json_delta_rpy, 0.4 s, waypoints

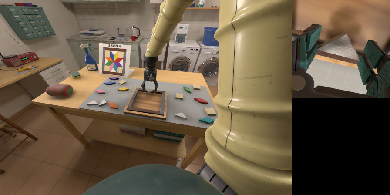R 660 -278 932, 0 0 -100, 55 84 0, 73. Base. Head -22 41. Camera 128 -32 1361, 70 -28 -66, -38 -93 0

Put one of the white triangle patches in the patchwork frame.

{"arm": {"position": {"x": 0.0, "y": -1.7, "z": -0.9}, "rotation": {"roll": 0.0, "pitch": 0.0, "yaw": -0.5}, "grip": 0.62}, "base": {"forward": 0.2, "left": 0.0, "turn_left": 0.0}}
